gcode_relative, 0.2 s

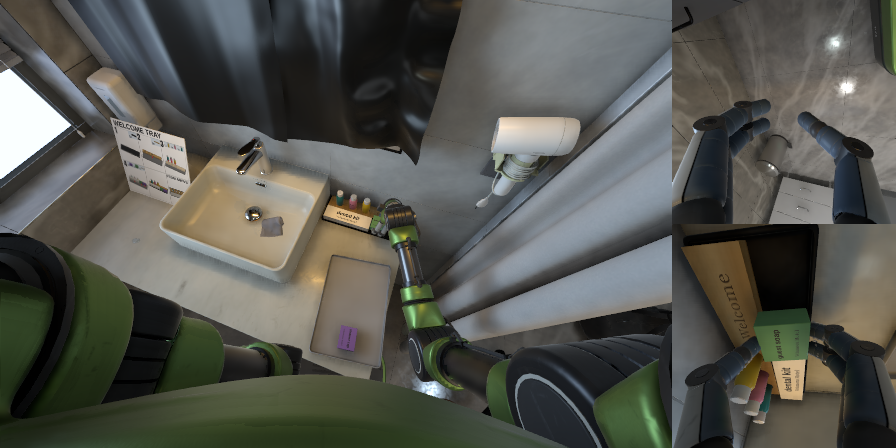R 590 -111 857, 17 20 -97, -97 23 -12, 48, tips 0 -33 145, 12 32 147, -12 32 146. L 47 479 743, 0 34 -94, -51 -81 -30, 30, tips 0 24 145, 12 -23 146, -12 -23 146. Base. Camera 98 7 1692, 49 5 -87, 9 -100 0

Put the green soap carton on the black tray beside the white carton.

T1 G91 G1 X-0.4 Y0.1 Z-4.7 A0.0 B0.0 C0.0 S32.5
T2 G91 G1 X0.0 Y0.0 Z0.0 A0.0 B0.0 C0.0 S29.5
